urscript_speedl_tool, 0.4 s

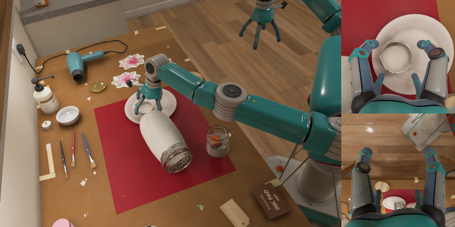R 286 620 967, 0 100 0, -42 0 -91, 126, tips 0 -73 123, 72 0 123, 0 72 123, -72 0 123. L -174 789 796, -31 95 2, -66 -23 71, 103, tips 0 58 123, 58 0 123, 0 -58 123, -58 0 123. Camera 1587, -7 72 69, 99 10 0

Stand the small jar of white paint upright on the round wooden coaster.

speedl(in_tool([0.000, 0.000, 0.000, 0.00, 0.00, 0.00]), a=5) # right
rq_move(0) # right
set_thumb([0.000, 0.000, 0.000]) # right
set_index([0.000, 0.000, 0.000]) # right
set_middle([0.000, 0.000, 0.000]) # right
set_ring([0.000, 0.000, 0.000]) # right
speedl(in_tool([0.002, -0.004, 0.033, 0.01, 0.05, -0.07]), a=5) # left
rq_move(48) # left
set_thumb([0.000, 0.006, -0.001]) # left
set_index([-0.005, 0.000, -0.001]) # left
set_middle([0.000, 0.004, 0.000]) # left
set_ring([0.007, 0.000, -0.001]) # left
